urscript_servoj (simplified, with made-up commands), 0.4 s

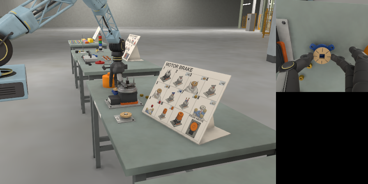R joints -19 53 17 87 -20 43 -39, 714 373 47, 0 -1 -100, 13 99 -1, 51, tips 0 -38 176, 30 94 176, 0 36 178, -30 94 176. Torso joints 530. Base. Camera 186 -1097 472, 40 87 -28, 91 -42 0
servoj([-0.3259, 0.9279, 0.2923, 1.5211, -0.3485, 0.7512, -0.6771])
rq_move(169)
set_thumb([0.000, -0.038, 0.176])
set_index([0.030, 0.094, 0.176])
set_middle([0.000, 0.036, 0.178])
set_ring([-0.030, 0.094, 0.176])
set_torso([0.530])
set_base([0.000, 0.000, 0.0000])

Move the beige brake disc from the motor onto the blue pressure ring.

servoj([-0.3267, 0.9395, 0.2877, 1.5267, -0.3533, 0.7270, -0.6746])
rq_move(194)
set_thumb([0.000, -0.018, 0.171])
set_middle([0.000, 0.006, 0.169])
set_base([0.000, 0.000, 0.0001])
